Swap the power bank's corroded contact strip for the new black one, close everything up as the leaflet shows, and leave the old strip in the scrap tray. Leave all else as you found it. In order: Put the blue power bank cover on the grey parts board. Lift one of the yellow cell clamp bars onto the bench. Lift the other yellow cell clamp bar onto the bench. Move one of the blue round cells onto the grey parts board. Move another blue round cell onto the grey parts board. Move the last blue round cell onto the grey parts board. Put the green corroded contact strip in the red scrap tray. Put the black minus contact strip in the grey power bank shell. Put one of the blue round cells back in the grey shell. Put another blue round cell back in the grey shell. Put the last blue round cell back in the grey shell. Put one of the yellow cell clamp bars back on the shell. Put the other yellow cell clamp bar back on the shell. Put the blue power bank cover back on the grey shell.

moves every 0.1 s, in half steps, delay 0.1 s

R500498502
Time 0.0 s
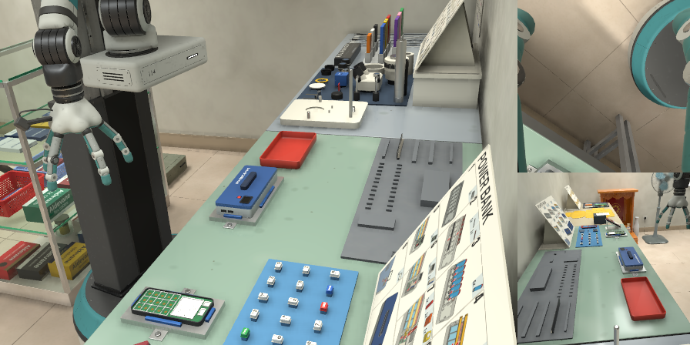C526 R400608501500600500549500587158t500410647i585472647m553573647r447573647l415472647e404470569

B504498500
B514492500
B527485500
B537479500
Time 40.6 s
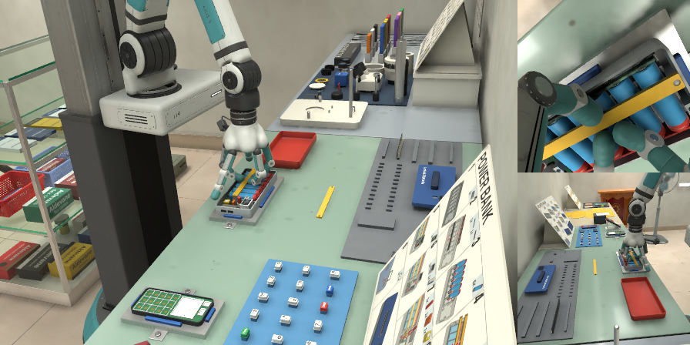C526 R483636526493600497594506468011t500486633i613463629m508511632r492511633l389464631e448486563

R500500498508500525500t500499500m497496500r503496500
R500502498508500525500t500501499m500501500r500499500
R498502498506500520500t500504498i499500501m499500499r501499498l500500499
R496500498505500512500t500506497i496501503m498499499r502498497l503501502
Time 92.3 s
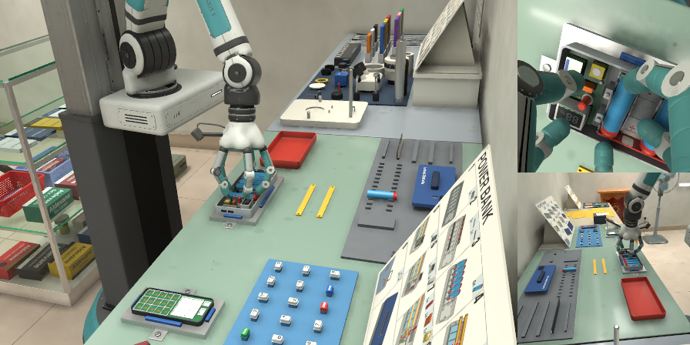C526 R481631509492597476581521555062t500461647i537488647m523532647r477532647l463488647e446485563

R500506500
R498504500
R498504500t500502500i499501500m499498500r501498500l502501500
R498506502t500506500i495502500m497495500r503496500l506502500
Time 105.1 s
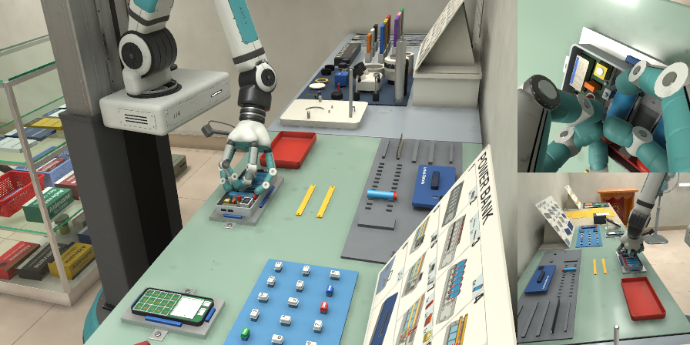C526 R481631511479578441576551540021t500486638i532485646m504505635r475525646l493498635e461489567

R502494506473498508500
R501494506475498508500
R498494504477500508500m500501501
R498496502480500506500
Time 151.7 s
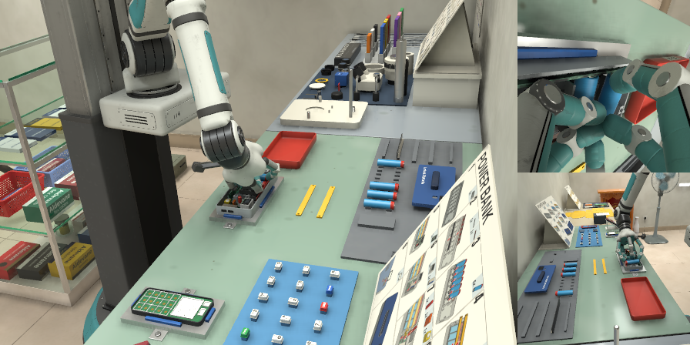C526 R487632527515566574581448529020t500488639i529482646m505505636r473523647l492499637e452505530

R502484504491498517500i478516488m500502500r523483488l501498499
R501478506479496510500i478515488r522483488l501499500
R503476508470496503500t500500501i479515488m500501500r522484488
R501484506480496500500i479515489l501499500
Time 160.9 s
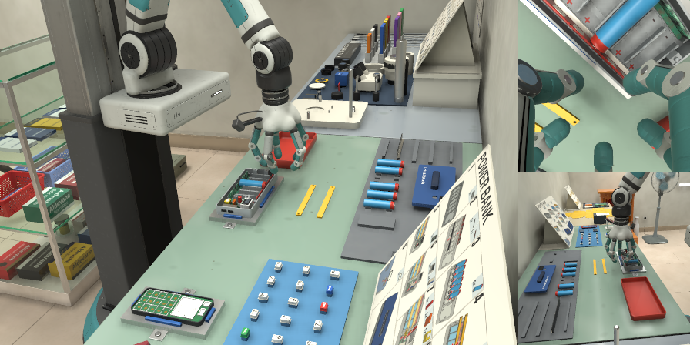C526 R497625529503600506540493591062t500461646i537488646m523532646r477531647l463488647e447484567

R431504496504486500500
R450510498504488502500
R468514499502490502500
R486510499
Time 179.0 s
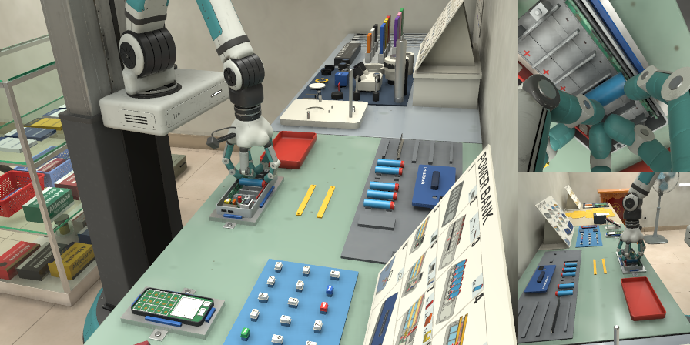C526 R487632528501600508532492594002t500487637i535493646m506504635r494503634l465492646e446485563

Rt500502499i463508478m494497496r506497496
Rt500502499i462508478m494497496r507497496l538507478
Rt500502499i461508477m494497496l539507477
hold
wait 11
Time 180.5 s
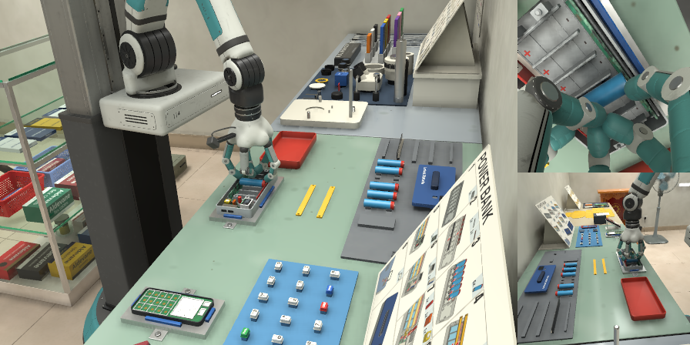C526 R487632528501600508532492594000t500489636i535493646m506502634r494501633l465493646e446485563

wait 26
R500496504
hold
hold
hold
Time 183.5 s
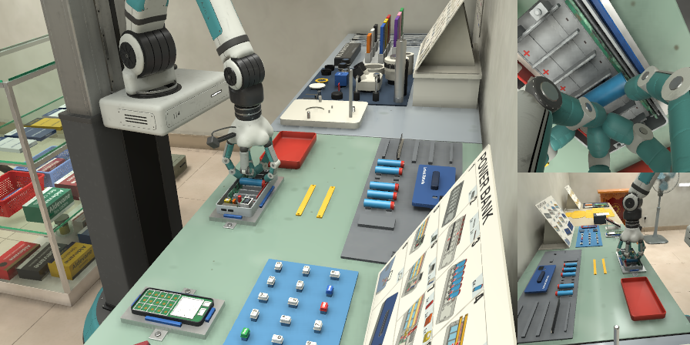C526 R487632528501600508532492594000t500489636i535493646m506502634r494501633l465493646e446485563

hold
R498498504500500500500
R499500506486500505500
R501500508473500510500
R501500510467500513500
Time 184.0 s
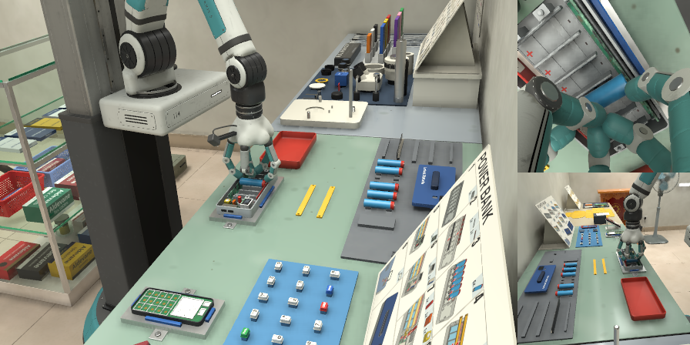C526 R487632529496600495532507595000t500489636i535495646m506502634r494501633l465494646e447484566

R501500508467500513500
R501500508467500511500
R502500506467500511500i462506477
R502500504478500506500
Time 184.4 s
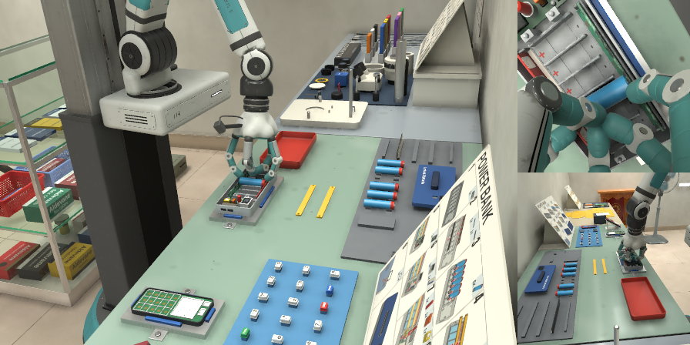C526 R488633529488596473530530591000t500489636i535496646m506502634r494501633l465495646e450484571

hold
hold
hold
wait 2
R498500502486500505500
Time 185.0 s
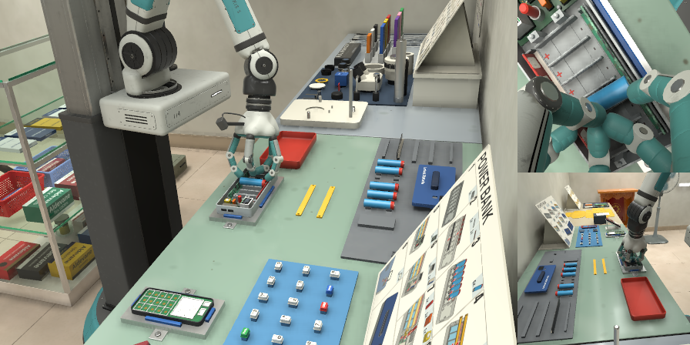C526 R488633529488595470530533590000t500489636i535497646m506502634r494501633l465496646e451485571

R498502504471500511500
R501502506467500511500
R500502504469500511500
R498502502471500511500
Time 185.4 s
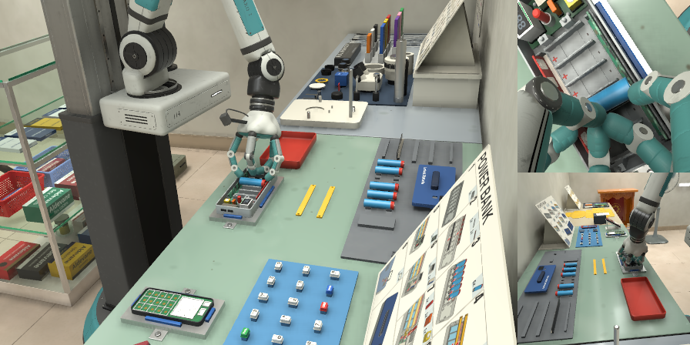C526 R488633530481586452527551581000t500489636i535498645m506502634r494501633l465496646e460488574

R498502502473498508500
R498502502477498508500
R498500500479500508500
R498500500480500506500
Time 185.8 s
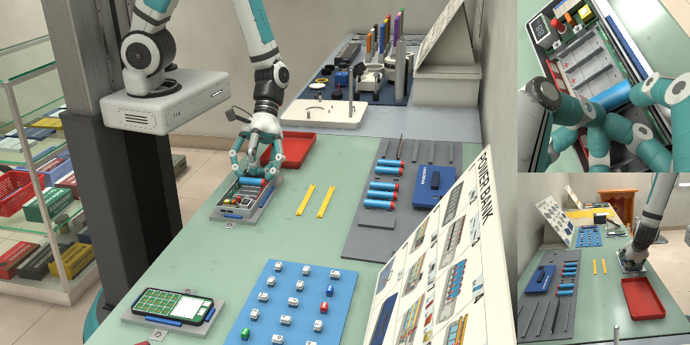C526 R488633530477573436522568570000t500489636i535500645m506502634r494501633l465496646e470492577

R498502500482500506500
R498502500484500505500
R498502498486500505500
R498504496490500505500
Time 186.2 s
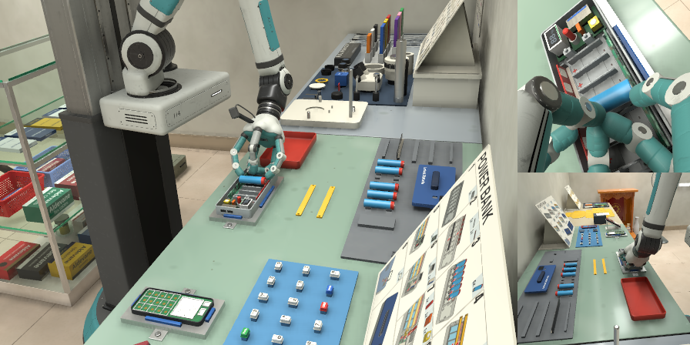C526 R488633530474564427520577560000t500489636i535500645m506500633r495500633l465496646e475496579

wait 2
R496506496
hold
Rt500501499i463501479m494501498r505501498l537503479
R498504496499500508500t500498501i467499483m497504500r502505501l533502483
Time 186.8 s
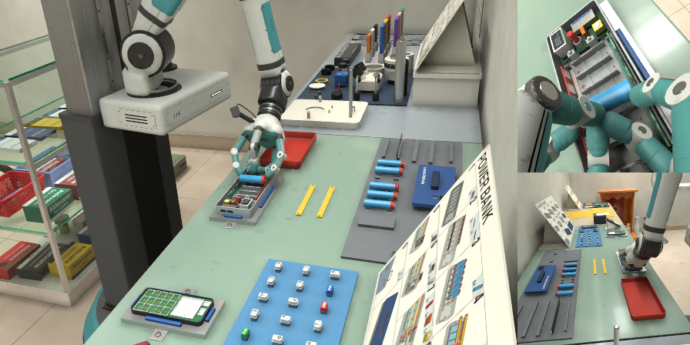C526 R488632530474562426519579559000t500488636i535500645m506500633r495500633l465496646e475496580

R498502496499500516500t500496502i470498486m498506503r501507503l529502486
R498500496502502520500t500495503i472498488m499507503r500509504l527502487
R500500496504502520500t500495503i473498489m500505503r499510505l526502489
R498496494507500517500i474498489m500503501r498510505l525501489
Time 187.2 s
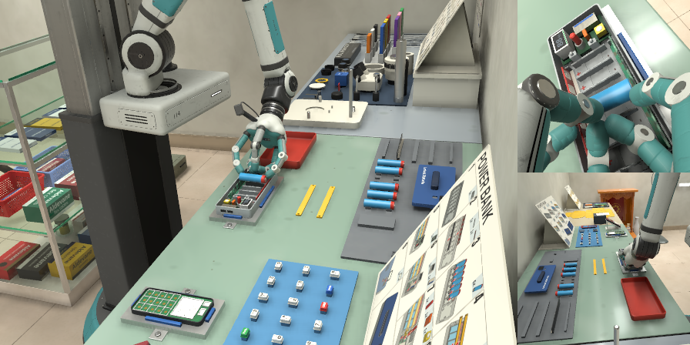C526 R488631530468560427512579560004t500484639i535499645m506507636r495500633l465495646e477497579

R496492494513502513500t500498501i475498490m501502501l524501490
R496484494520504500500i476498490r498508504l523502489
R496478494525504488500t500499500m500501500l523502490
R496482496517504487500i477498490m500501500
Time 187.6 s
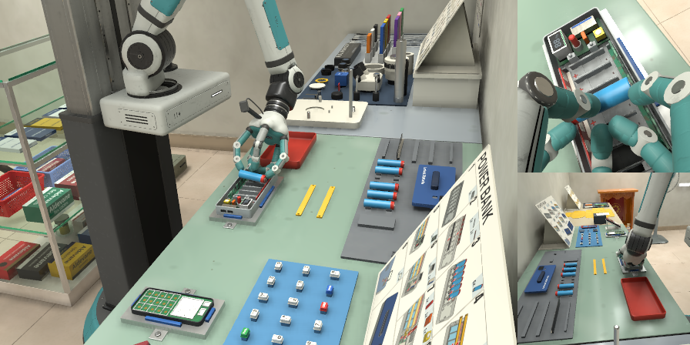C526 R488629529466570438511569571012t500481640i535498646m507510638r492509638l465493646e468492577

R498492500505502494500i477499490l523502490
Ri477499491l522502490
Rt500499501
R498498498i478499491
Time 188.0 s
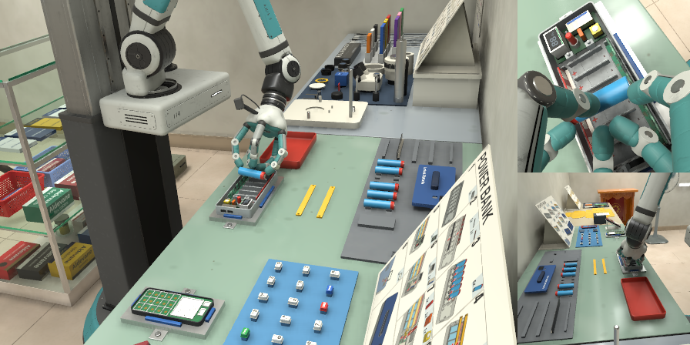C526 R488628529467573440514567573014t500481640i535497646m508510638r492510638l465493646e466490576

hold
hold
R496498498
hold
hold
hold
Rr500501500
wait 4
R520490498506500496500t500498501i481498493m502503502r498503502l519501493
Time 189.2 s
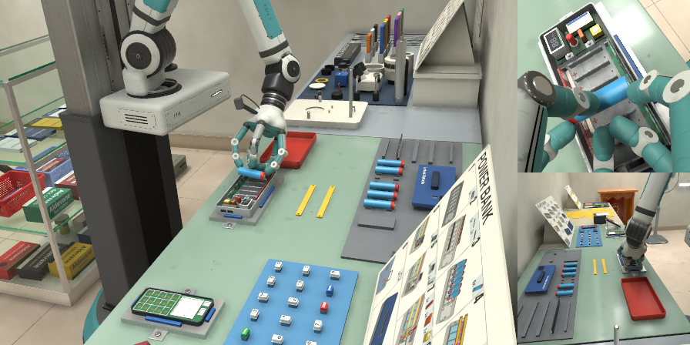C526 R488628529467573440514567573015t500480641i535497646m508510638r492511638l465493646e466490576

R546482498513500493500t500492503i489495497m507509505r494509505l511499496
R566486496517502491500t500493503i489496497m506508505r495508505
R580494495519502488500r496505503
R594496492519502486500t500499500m501502501l512500496
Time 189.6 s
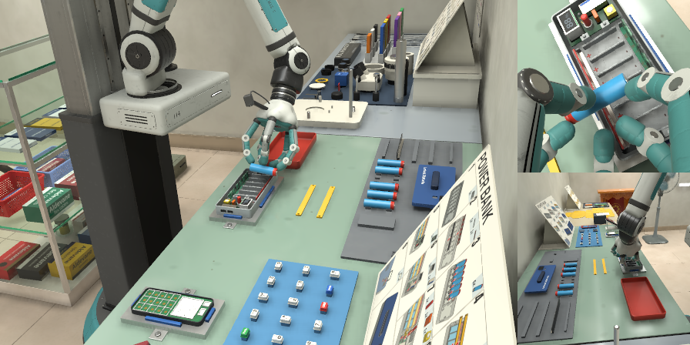C526 R500626529471580448518558579030t500473644i534493646m513517642r487518642l464492646e465490575

R600496492521502486500i489500496
R600494496521502486500
R596494500521502486500
R594494498521502486500r501500500
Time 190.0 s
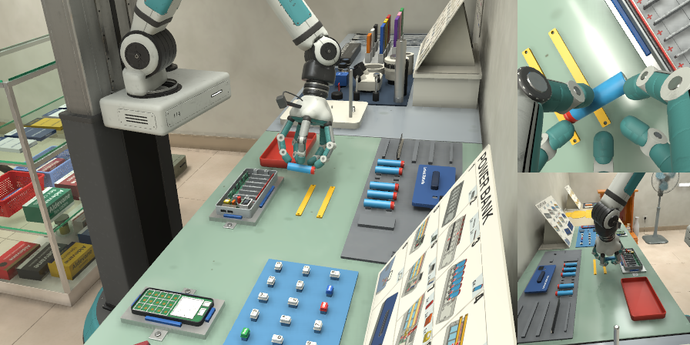C526 R525625529479591463525541588032t500473643i534492646m513518643r486518643l465492646e471494572

R594496494521502486500
R594498496521502486500
R594498500521502486500
R592498500519502486500
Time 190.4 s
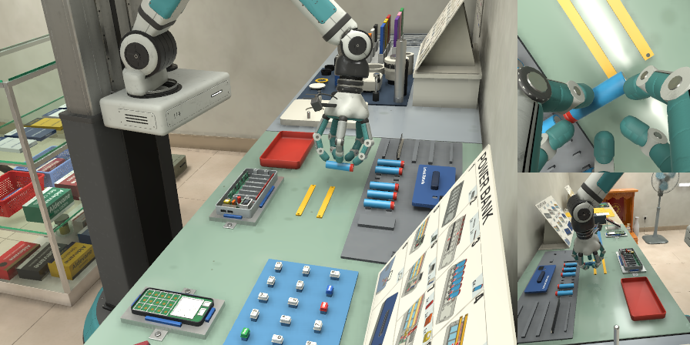C526 R547625529487597479530524592032t500473643i534492646m513518643r487518643l465492646e479501567

R588502499517502487500
R572510498517502489500
R550520498515502489500
R526526498511502491500
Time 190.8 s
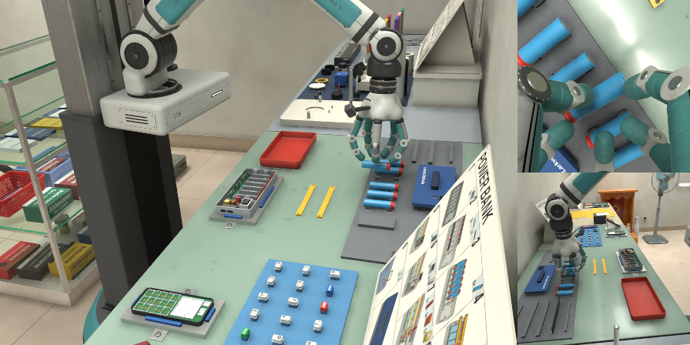C526 R564628529495600491533510594032t500473643i534492646m513518643r487518643l465491646e486509563

R510524499507500493500
R502514500504500496500
hold
hold
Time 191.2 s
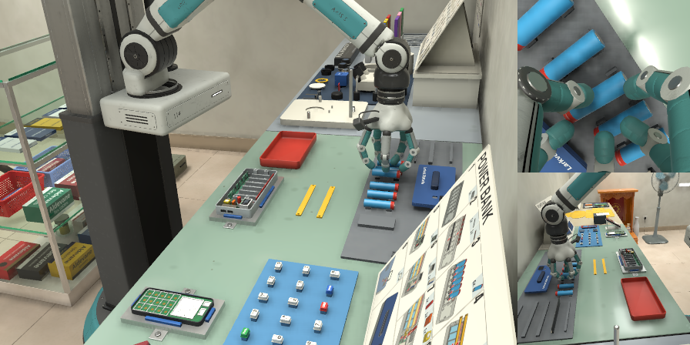C526 R566632529498600495533505594032t500473643i534492646m513518643r487518643l465491646e488512562

R496498498
hold
hold
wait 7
R498506504
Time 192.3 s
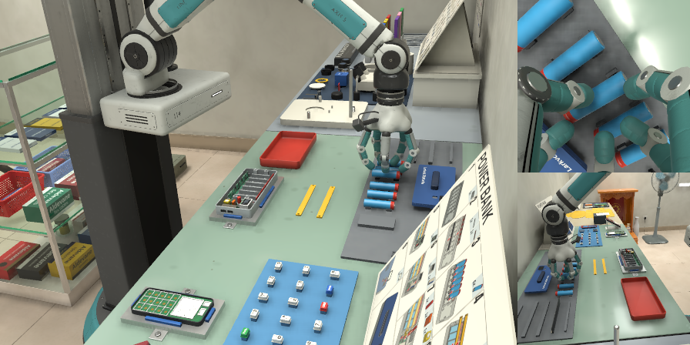C526 R566632529498600495533505594032t500473643i534492646m513518643r487518643l465491646e488512562

R501514506
R500514504
R500508502
hold
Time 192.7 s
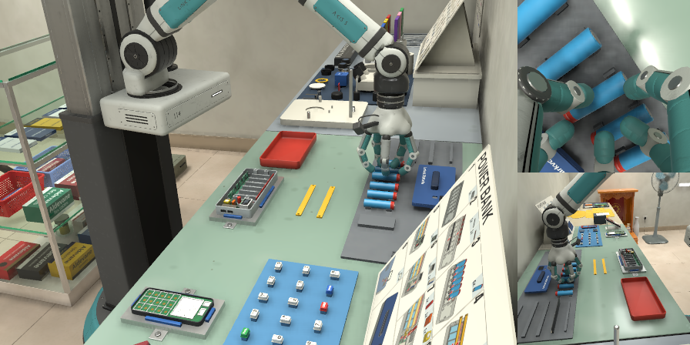C526 R566634530498600495533505594032t500473643i534492646m513518643r487518643l465491646e489513562

R498500500
R498502498t500497501i492500497m502503501r497503501l509500497
Rt500492502i497498499m506508503r493508503l503498499
Rt500490503i501497500m509512504r491512504l500497500
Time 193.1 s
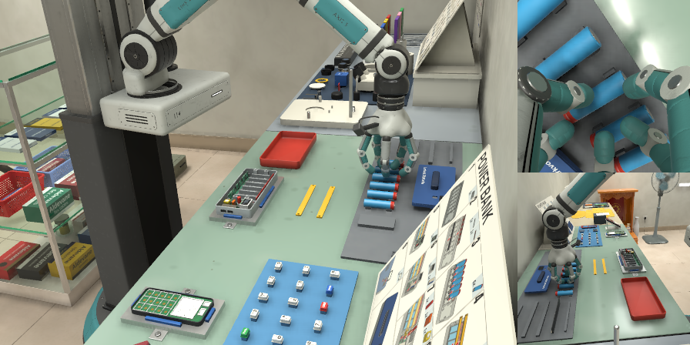C526 R566635530498600495533505594037t500470644i535491646m515521644r485521644l465491646e489513562

R498500500t500492502i501497500l499497500
Rm507510503r493510503l499497501
Ri501499501m507510503r493510503
Rt500495500i504499500m509514502r490514502l496498500
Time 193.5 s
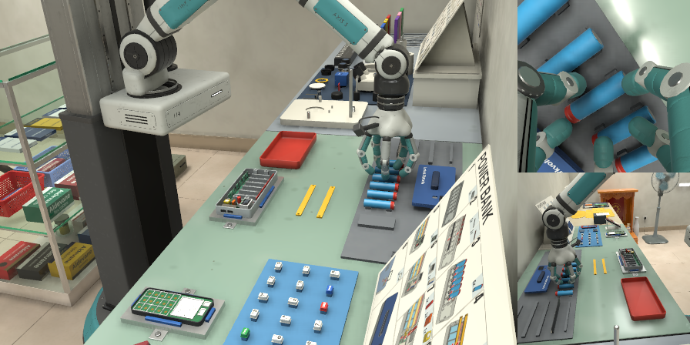C526 R566635530498600495533505594051t500463646i536488646m519525645r481525645l464488647e489513561

Ri504499500m510515502r489515502
Rm510516503r489516503
Rm510516503r490516503l498500500
Rm509515503r491515503
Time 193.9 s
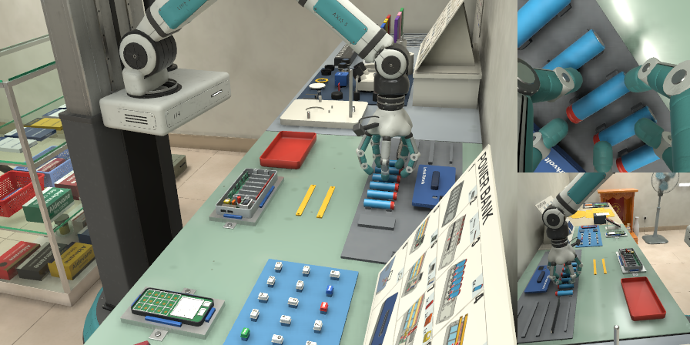C526 R566634529499600495533505594063t500458646i539487646m523531645r477531645l461487646e489513561

hold
R496502502m506511502
R496496502m505511503r503496500
R496494502m502505502r506491499
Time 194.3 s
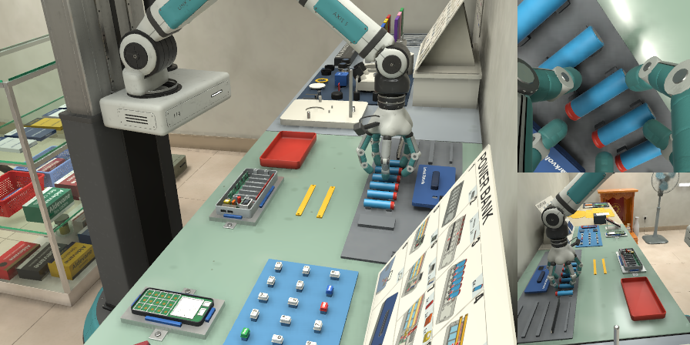C526 R567634530498600495533505594083t500458646i540487646m530543648r469544648l460487646e489513562

Rm496493499r506491499
Rm494490498r504494499
R498498498
R498496498
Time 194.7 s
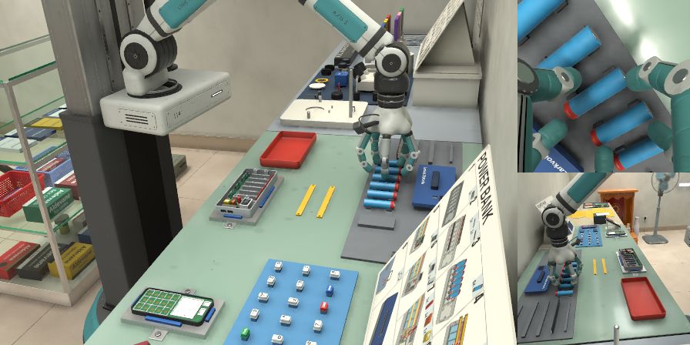C526 R566634530498600495533505594070t500458646i540487646m526536646r475535647l460487646e489513562

R498488500m499498500
R496476500
R478470498500508500500
R457470496500518500500
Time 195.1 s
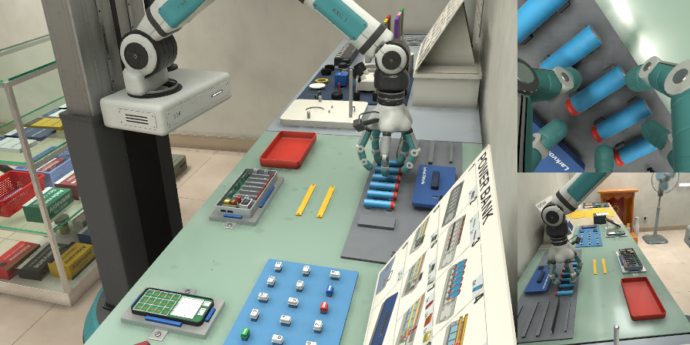C526 R565630530498600495536505593068t500458646i540487646m525534646r475535647l460487646e486510562

R447470494502524498500
R443470495502528498500
R445470495502528498500
R453474496500526500500
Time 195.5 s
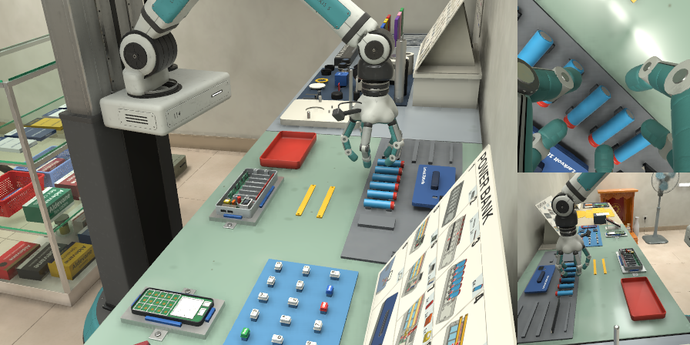C526 R553623529499600496554504584068t500458646i540487646m525534646r475535647l460487646e477501563

R470484497500516500500
hold
hold
hold
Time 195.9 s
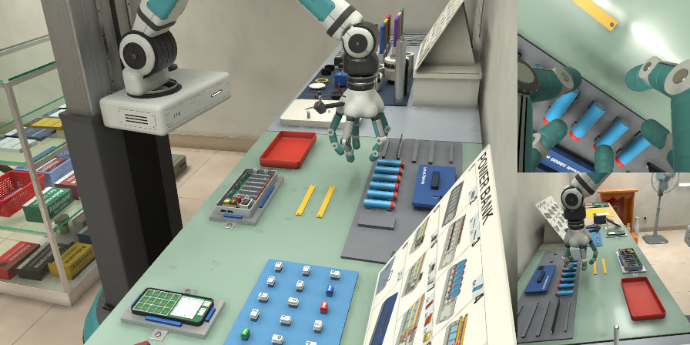C526 R550622529499600496560504580068t500458646i540487646m525534646r475535647l460487646e475499564

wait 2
Rt500497501i504499501m501502501r499501501l496499501
Rt500486504i518494503m508511503r492511503l484495503
Rt500470504i545486500m516522503r483522503l458486501
Rt500463501i557482491m523532500r476533500l436479486
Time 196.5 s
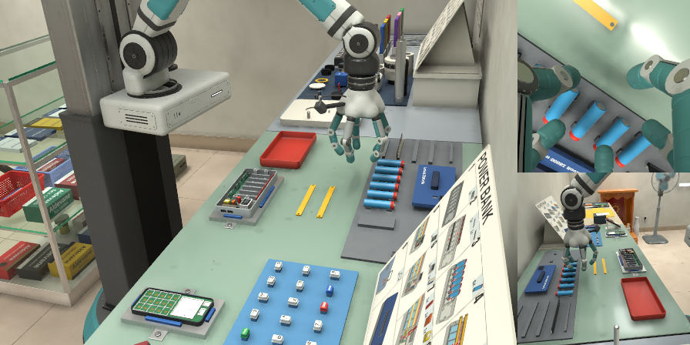C526 R550622529499600496559504580092t500445650i557481650m532544649r469544649l445482650e475499564

Rt500468497i549484485m521529497l445482481
Rt500480496i534489482r486519496l472491486
Rt500488497l488496491
Ri510497492l492498493
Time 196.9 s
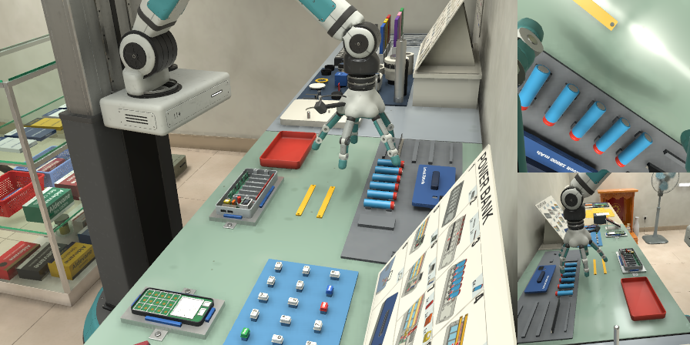C526 R550622529499600496559504580158t500412647i609465633m552571647r448571647l394465635e475499564

Rt500498500
Rt500501500
R484498497500508500500t500506500m498497500r502497500
R457500496500522500500t500509500m496494500r504494500
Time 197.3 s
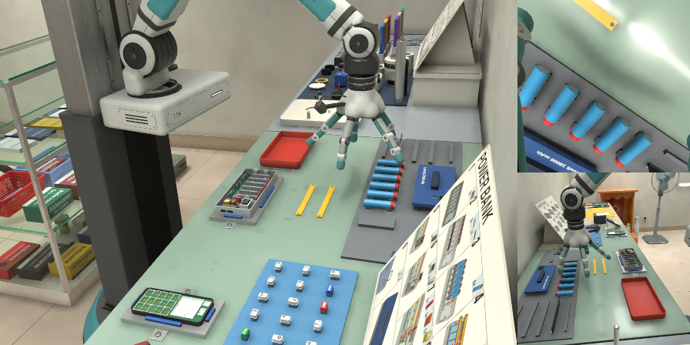C526 R548622528498600496561504579158t500411647i612464630m552572647r447572647l387464629e474498564

R441502493502530498500t500511500m494492500r506492500
R437500491502534496500t500510500m494491500r506491500
R439500489502534498500t500508500m494491500r506491500
R441502491502534500500t500506500m493491500r507491500
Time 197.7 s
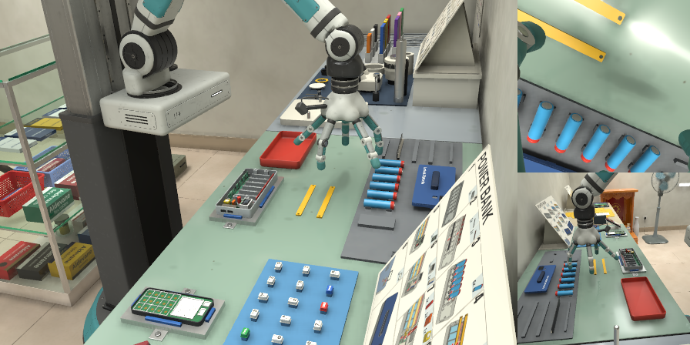C526 R537622527500600497577502564139t500423647i613464630m546562647r454563647l387464629e467493563

R439504493500534498500t500505500m493491500r507491500
R437502493500534498500t500505500m493491500r507491500
R437500493502534498500t500506500m493491500r507491500
R437500491502534500500t500507500m493490500r507491500
